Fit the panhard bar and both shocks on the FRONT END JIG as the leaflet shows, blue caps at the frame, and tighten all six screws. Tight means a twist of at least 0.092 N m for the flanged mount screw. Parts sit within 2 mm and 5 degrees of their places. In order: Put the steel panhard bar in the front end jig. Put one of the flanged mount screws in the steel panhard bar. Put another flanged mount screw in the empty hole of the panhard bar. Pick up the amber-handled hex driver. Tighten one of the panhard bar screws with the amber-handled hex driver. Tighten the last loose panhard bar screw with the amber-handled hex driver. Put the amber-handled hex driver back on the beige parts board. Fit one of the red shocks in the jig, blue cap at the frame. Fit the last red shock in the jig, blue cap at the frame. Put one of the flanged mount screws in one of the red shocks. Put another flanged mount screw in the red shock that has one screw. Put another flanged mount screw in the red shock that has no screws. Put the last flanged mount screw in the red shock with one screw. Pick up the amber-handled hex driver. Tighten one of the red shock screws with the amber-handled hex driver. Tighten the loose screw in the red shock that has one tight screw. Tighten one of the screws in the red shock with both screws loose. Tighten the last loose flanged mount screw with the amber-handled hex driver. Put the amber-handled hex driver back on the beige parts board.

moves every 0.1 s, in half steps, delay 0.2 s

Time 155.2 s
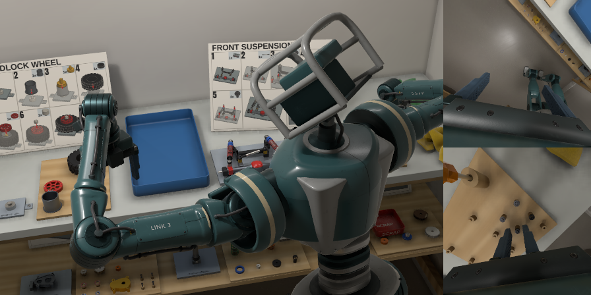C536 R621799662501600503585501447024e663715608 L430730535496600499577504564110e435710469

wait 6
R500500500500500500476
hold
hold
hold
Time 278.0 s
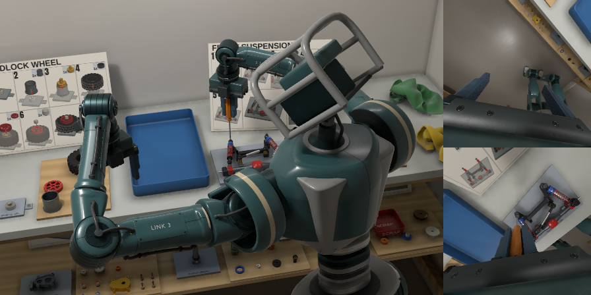C536 R499768671500600503595501469020e569723647 L430730535496600499577504564110e435710469

R500500500500386500500
R500500500500386500500
R500500500500394500500
R500500500500434500500
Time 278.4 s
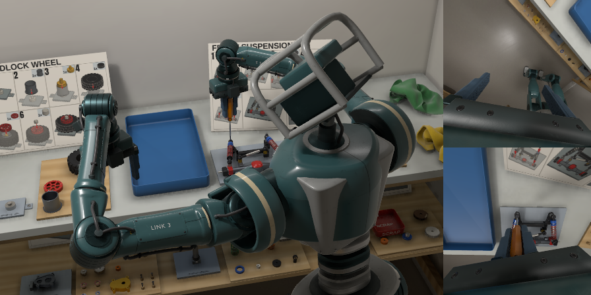C536 R498768671498600502585501552020e569722647 L430730535496600499577504564110e435710469

hold
hold
R500498500500500500500
hold
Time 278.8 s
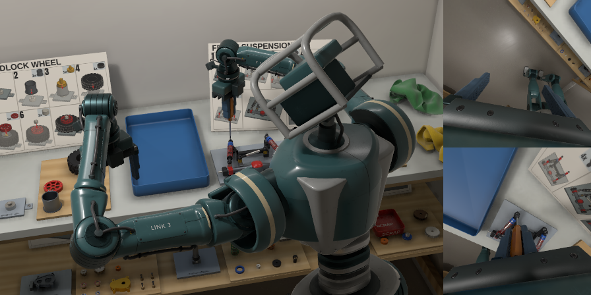C536 R497768671497600501558501581020e569722647 L430730535496600499577504564110e435710469

R501500498
hold
hold
hold
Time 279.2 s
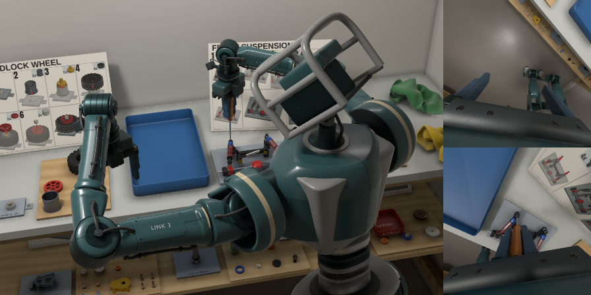C536 R497768671497600501558501582020e569722647 L430730535496600499577504564110e435710469

R500508500
R500514500500508500500
R500510500500546500500
R501504498498590499500
R500504500498610499500
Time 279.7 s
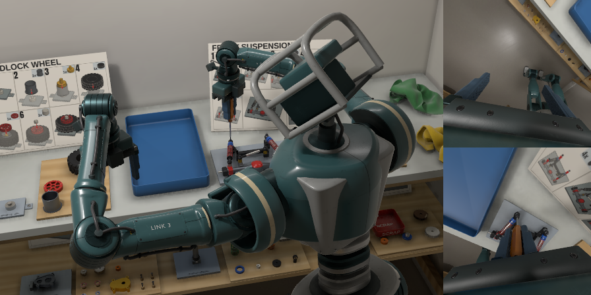C536 R497769671497600501560501580020e570722647 L430730535496600499577504564110e435710469

R500504500498614499500
R500502500500614500500
R501502498500616500500
R501502498500616500500
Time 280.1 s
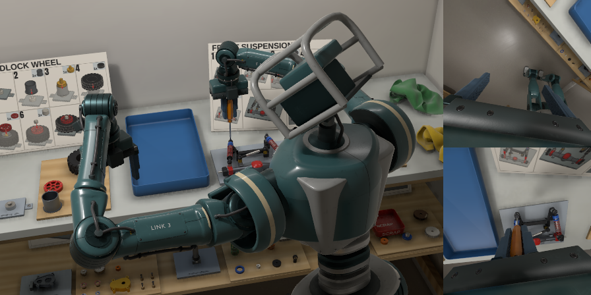C536 R499769671499600503598501518020e569723647 L430730535496600499577504564110e435710469

R500502500500614500500
R500504500500614500500
R500504500500614500500
R500504500500614500500
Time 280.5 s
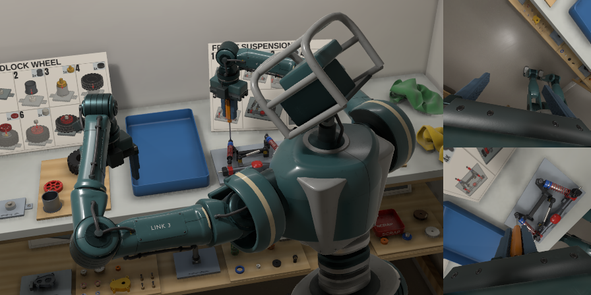C536 R500769670501600503577501436020e569723647 L430730535496600499577504564110e435710469

R500504500500614500500
R500504500500614500500
R502502501500614500500
R502502501500614500500
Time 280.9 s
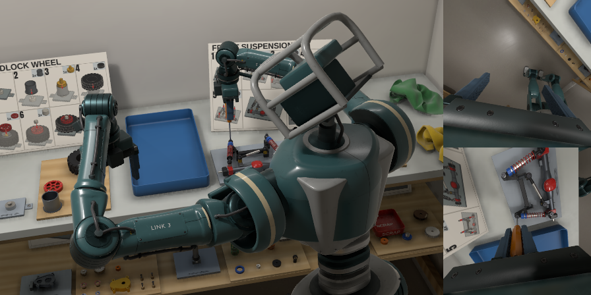C536 R500769668503600501501501400020e569724647 L430730534496600499577504564110e435710469

R500502500500614500500
R500502500500614500500
R500502500500614500500
R500502500500614500500
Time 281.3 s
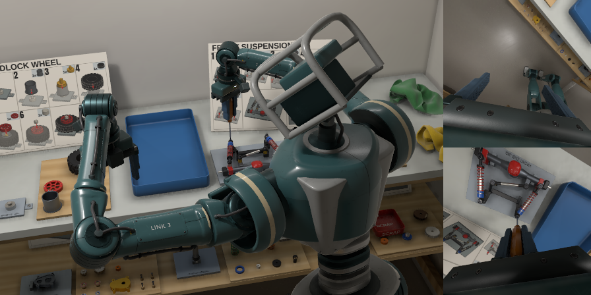C536 R499769667503600499433501426020e569725647 L430730535496600499577504564110e435710469

R500502500500614500500e498510499
R500502500500614500500
R500502500500614500500
R500502500498614499500
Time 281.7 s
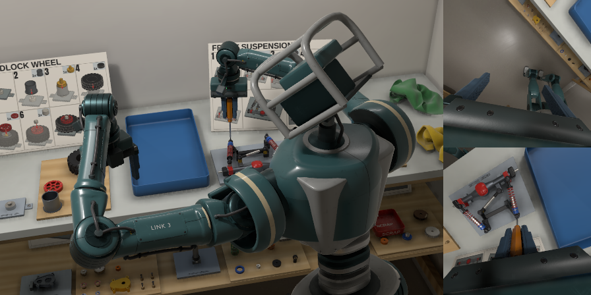C536 R497769668500600497401500514020e569726647 L430730535496600499577504564110e435710469

R500502500498614499500
R501502498500612500500
R501500498500606500500
R500496500498568499500
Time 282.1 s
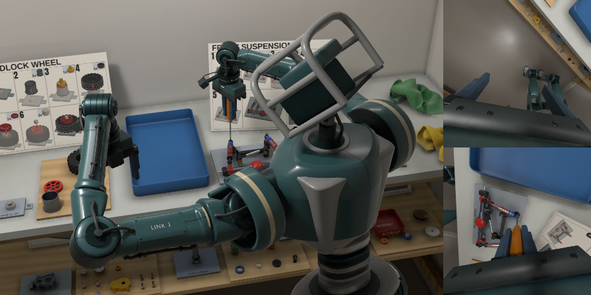C536 R496769669498600497438501578020e569727647 L430730535496600499577504564110e435709469

R500490500498516499500
R501490498498456499500
R501492498500412500500
R500498500500394500500
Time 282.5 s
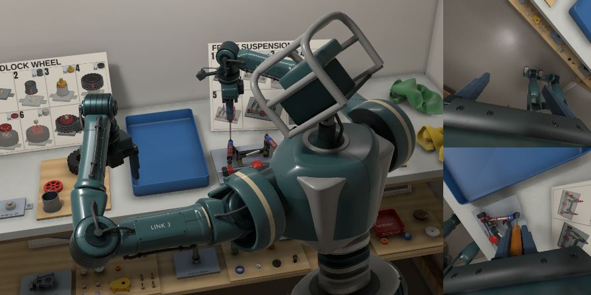C536 R496769670497600499492501600020e569728647 L430730535496600499577504564110e435710469

R501500503500394500500
R500500500500392500500
R500500500502392501500
R502498501502392501500
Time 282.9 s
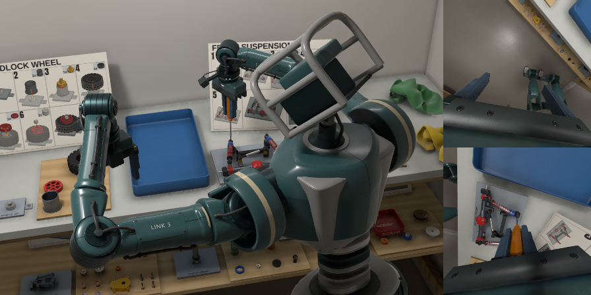C536 R496768669499600497428501569020e569726647 L430730535496600499577504564110e435709469

R501500503500392500500
R499500502500392500500
R498500499500392500500
R500500500500390500500
